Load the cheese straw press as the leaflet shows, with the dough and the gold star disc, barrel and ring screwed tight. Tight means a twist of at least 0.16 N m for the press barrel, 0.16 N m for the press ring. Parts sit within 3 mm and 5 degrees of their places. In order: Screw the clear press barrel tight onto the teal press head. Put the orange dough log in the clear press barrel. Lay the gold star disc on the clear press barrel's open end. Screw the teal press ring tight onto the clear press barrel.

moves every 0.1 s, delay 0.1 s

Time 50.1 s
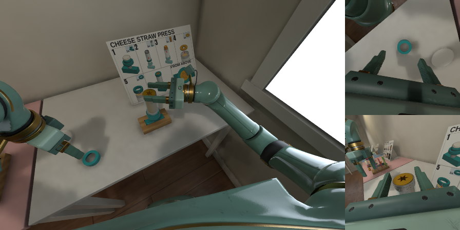C554 R476577331400500507507500600056e583600283 L421594283500600500405500533078e366527237

hold
R503491503500500498500 L499507502
R506482508500500495500 L498515505
R514472519499500489500e511471530 L498527507
R522469531499500482500e514456541 L498537507
R531478543498500473500e516441546 L499542507
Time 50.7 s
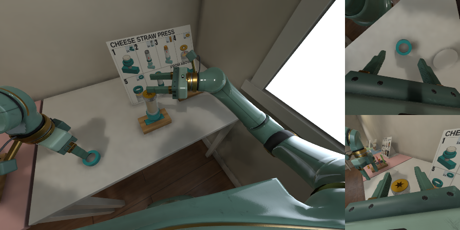C554 R480569337401512507507500600056e586594289 L421602285500600499405500533078e366529239

R537494547498500468500 L499540507
R545502542498500465500 L499530505
R553505533498500463500 L499520501
R560505521497500462500 L499509499
R563505511497500462500
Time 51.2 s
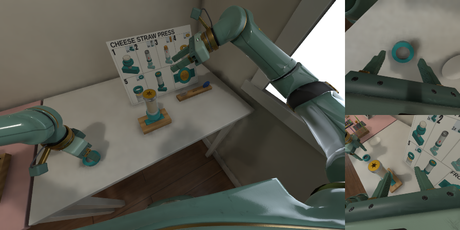C554 R503568358424565505506500600056e593562308 L420618287500600499405500533078e368537244

R566504499498500462500
R569503489498500462500
R568504479498500464500
R561506475497500468500
R548513478497500475500
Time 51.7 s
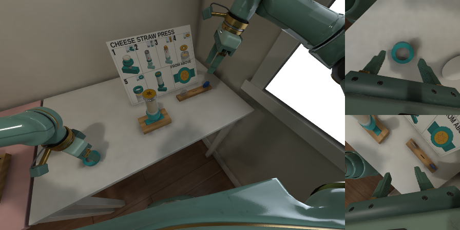C554 R537570354478598502507500600056e601537308 L420618287500600500405500533078e368537244

R533517485498499482500
R517514492499499490500
hold
R500501499
R500500499500499499500
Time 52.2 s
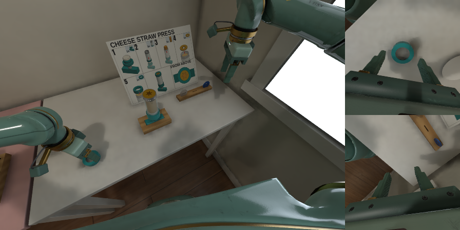C554 R549575349500600500508500600056e606533305 L420618287500600500405500533078e368537244

R500500499
L501501500
L501508499
L500516498
L500519498
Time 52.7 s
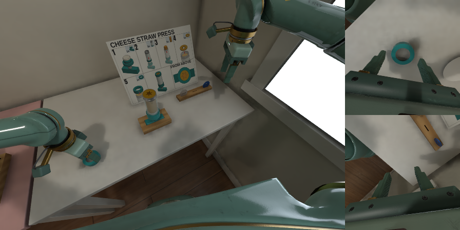C554 R549575349501600500507500600056e605532305 L420620287500600500405500533078e368538245

L500517499500500500491
L501511499
L500504500
hold
L500500500
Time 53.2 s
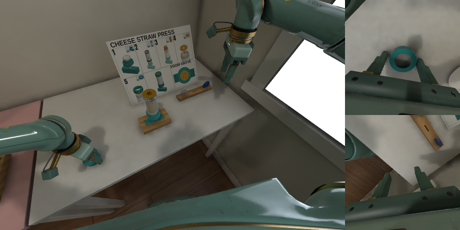C554 R549575349500600500507500600056e605532305 L420627287500600500405500533069e368541246

L501500500500500500478
hold
hold
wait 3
L501491499501499500500
L503481501501497500500
